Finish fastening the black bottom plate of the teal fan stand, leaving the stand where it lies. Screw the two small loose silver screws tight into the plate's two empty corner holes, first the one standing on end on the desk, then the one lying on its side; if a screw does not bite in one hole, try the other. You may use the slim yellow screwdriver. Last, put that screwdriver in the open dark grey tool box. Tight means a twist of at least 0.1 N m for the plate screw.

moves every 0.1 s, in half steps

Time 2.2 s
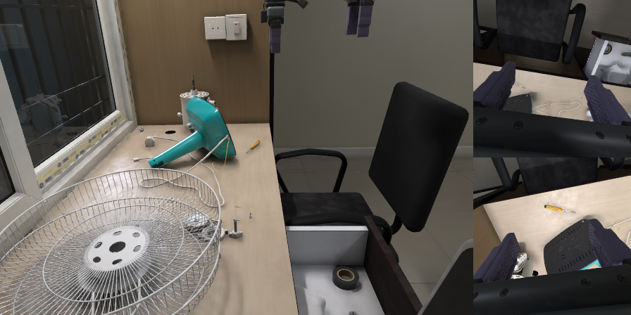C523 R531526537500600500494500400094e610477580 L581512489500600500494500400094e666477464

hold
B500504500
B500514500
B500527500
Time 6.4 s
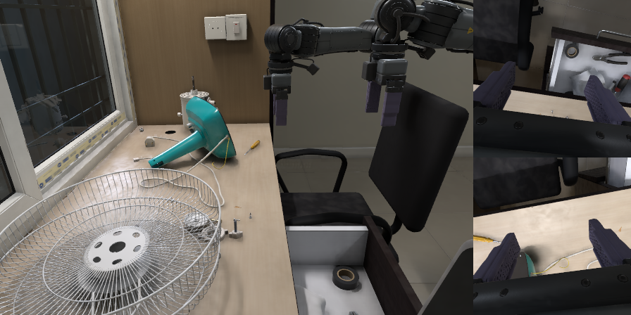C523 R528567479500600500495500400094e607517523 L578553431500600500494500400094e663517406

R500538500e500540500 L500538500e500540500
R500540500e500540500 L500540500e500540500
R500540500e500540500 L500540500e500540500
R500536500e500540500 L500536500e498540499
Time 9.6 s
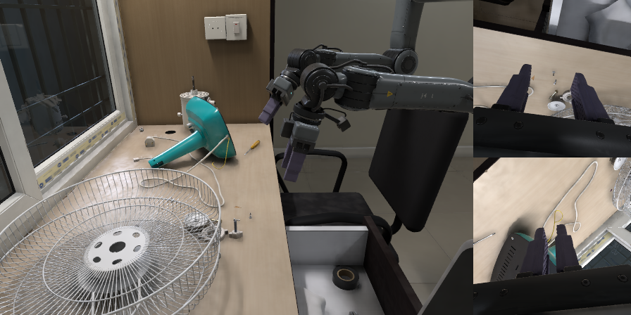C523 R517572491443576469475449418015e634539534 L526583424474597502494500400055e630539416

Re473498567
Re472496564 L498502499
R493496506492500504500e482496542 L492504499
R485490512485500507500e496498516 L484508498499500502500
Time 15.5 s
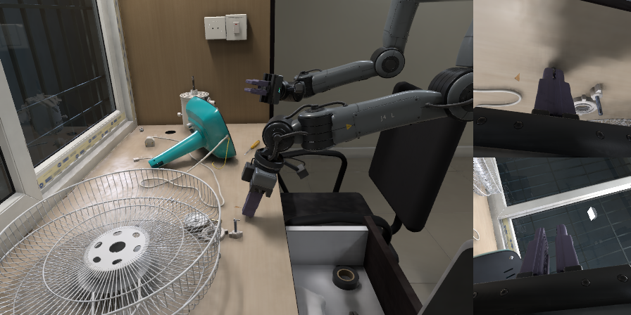C523 R507547507427475437519403516015e629538543 L502608422466594502494500400002e607535410

Le486490457
Le484488458
Le482486457
Le479484458
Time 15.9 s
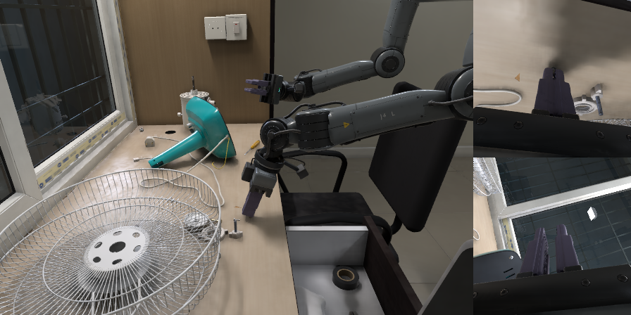C523 R507547507427475437519403516015e629538543 L502608422466594502494500400002e604533400

Le477482459
Le474480461
L498500499500500500500e471478462
L500500500e471474464
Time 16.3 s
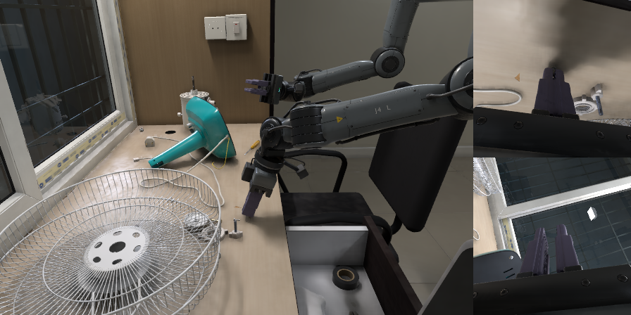C523 R507547507427475437519403516015e629538543 L501608422466594502494500400002e599528391

Le470472466
Le469472469
Le466470470
Le465468472
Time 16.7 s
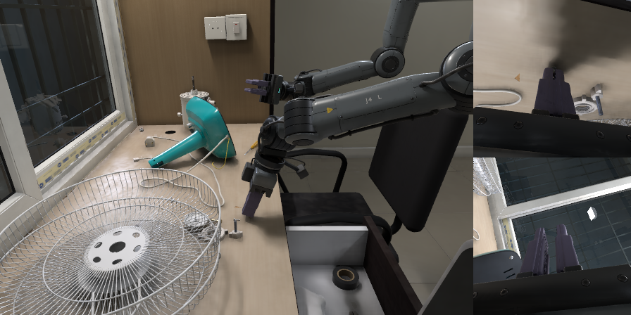C523 R507547507427475437519403516015e629538543 L502608422466594502494500400002e592522383

Le466466477
Le466466481
Le466466483
Le467466486
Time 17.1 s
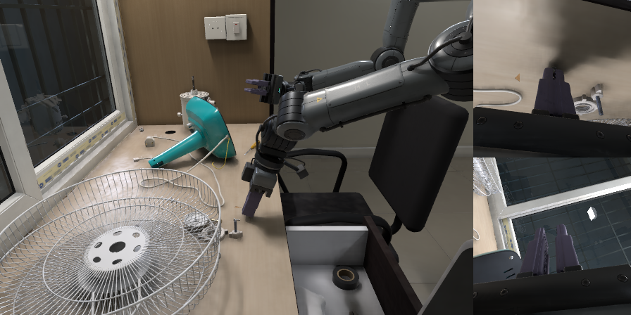C523 R507547507427475437519403516015e629538543 L501608422466594502494500400002e584514379

L500488500e477472487
L500474500e490482486
L500456504505498498500
L501436513511494493500
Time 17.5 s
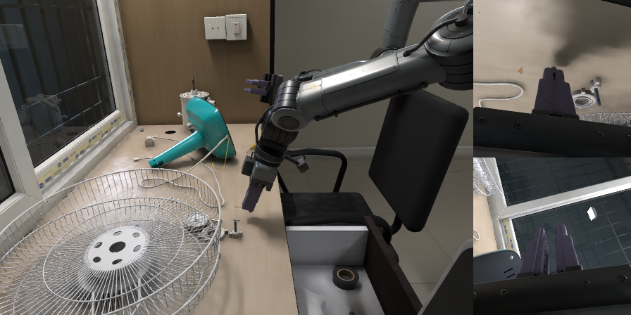C523 R507547507427475437519403516015e628538543 L502602422466594503495502400002e582510375

L501416526522488487500
L502404541535484479500
L505398551545486476500
L505396557551490478500e486482493
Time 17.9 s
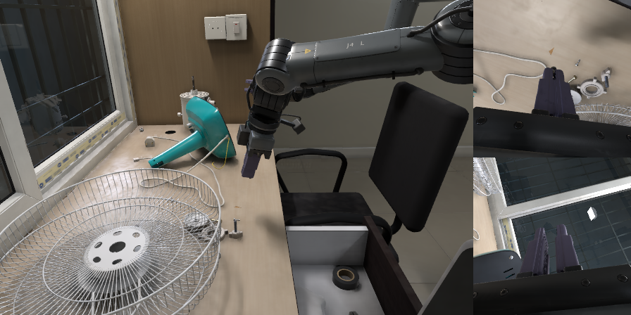C523 R507547507427475437519403516015e628538543 L502582430477594523507525404002e580507374

L504404570556494482500
L503418584561500486500
L503432601563506491500
L501442613562508499500
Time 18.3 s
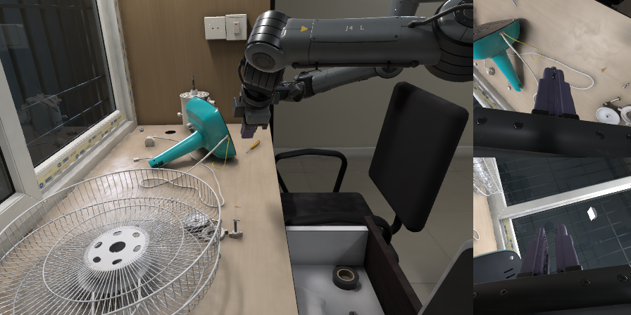C523 R507547507427475437519403516015e629538543 L503564448486578561512563423002e579507375

L500446617562512506500
L500446615562514512500
L500446611559514519500
L501446607554514526500
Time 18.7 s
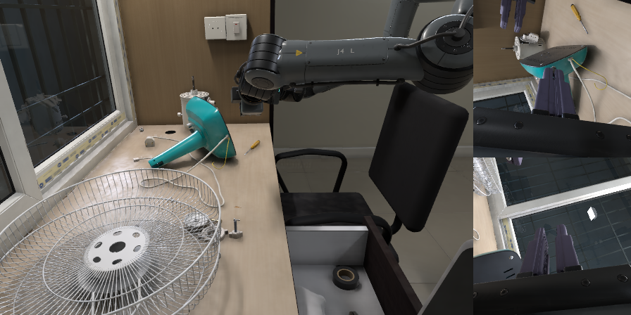C523 R507547507427475437519403516015e629538543 L503552473489542590498591458002e579514385

L501454590546512525500
L499464568533508521500
L499480538519504513500
L500492513
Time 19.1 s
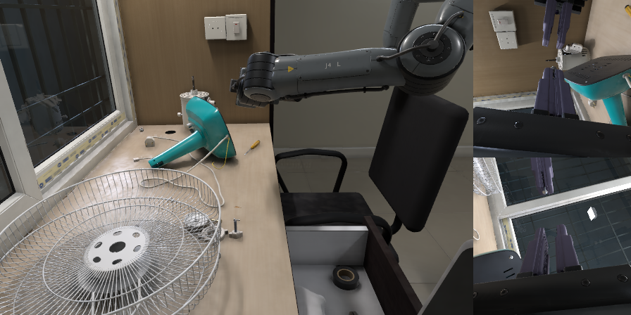C523 R507547507427475437519403516015e629538543 L503544489491515598481597483002e578517395

L502500501
L503500499500500500500
L500500500
R498498493
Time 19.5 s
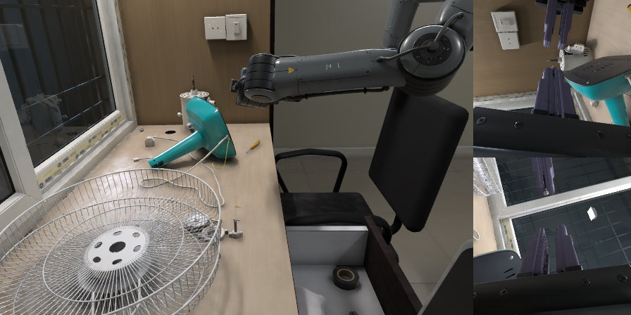C523 R507547507427475437519403516015e629538543 L503544489491515598481597484002e578517395

R495496483
R491494471
R489492462
R485492458
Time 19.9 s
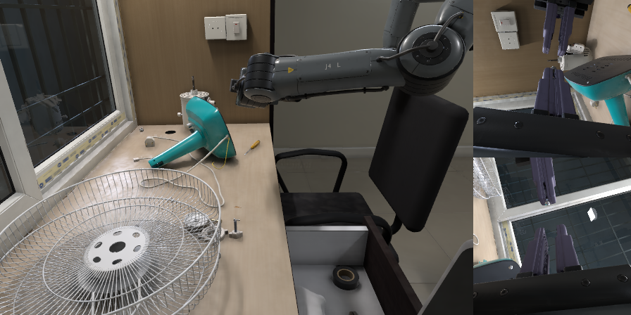C523 R505546501427475437519403516015e628538539 L503544489491515598481597484002e578517395

R487492459
R491492467
R494496476500500500500
R495498483
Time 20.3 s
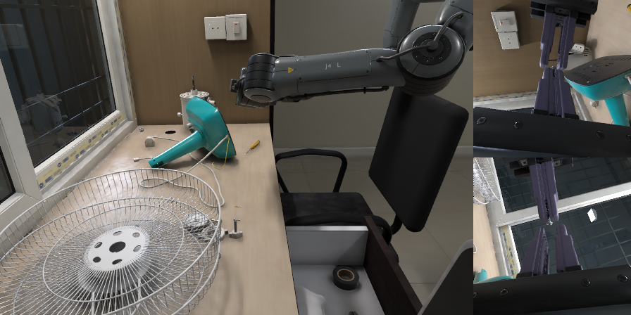C523 R503544493427475437519403516015e626538535 L503544489491515598481597484002e578517395

R497498490
R500498496
hold
hold
R500500500500500500485
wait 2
